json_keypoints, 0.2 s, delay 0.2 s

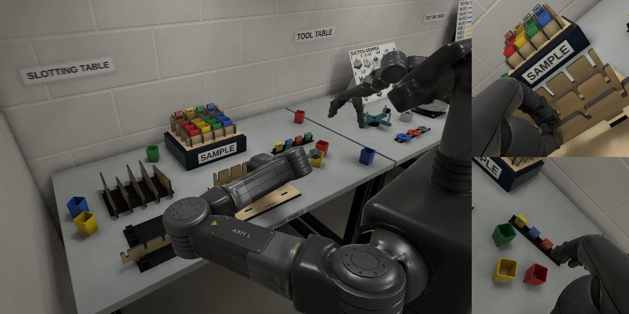R 425 -366 203, 0 0 -100, 100 0 0, 96, tips 15 -12 123, 21 106 124, 4 106 125, -13 107 122, -28 104 102. L 491 -29 74, 29 -4 -96, -95 13 -29, 0, tips 15 -39 124, 23 -54 125, 7 -54 125, -10 -42 56, -22 -42 51. Base. Camera -41 518 634, 65 -55 -53, -65 -76 -1
{"right": {"points": [425.2, -366.1, 323.4, 366.9, -365.7, 203.5, 482.9, -365.7, 203.3], "thumb": [14.9, -11.9, 123.1], "index": [21.1, 105.6, 124.2], "middle": [3.9, 106.3, 125.3], "ring": [-12.6, 106.7, 121.6], "little": [-28.2, 104.3, 102.2]}, "left": {"points": [456.2, -24.0, 188.6, 481.7, -27.9, 70.9, 500.7, -30.6, 76.8], "thumb": [15.2, -39.1, 123.9], "index": [23.2, -53.8, 125.2], "middle": [6.7, -54.0, 125.1], "ring": [-10.3, -41.9, 56.0], "little": [-21.8, -41.7, 50.7]}, "base": [0.0, 0.0, 0.000]}

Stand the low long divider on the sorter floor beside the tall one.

{"right": {"points": [425.1, -365.0, 323.6, 366.9, -364.8, 203.7, 482.9, -364.8, 203.5]}, "left": {"points": [456.7, -21.9, 182.6, 482.0, -26.1, 64.9, 501.3, -28.8, 70.9], "thumb": [17.6, -61.0, 114.2], "index": [20.8, -42.8, 120.5], "middle": [5.4, -43.4, 119.5], "ring": [-10.1, -41.7, 56.5], "little": [-21.2, -41.3, 51.4]}, "base": [0.0, 0.1, 0.000]}
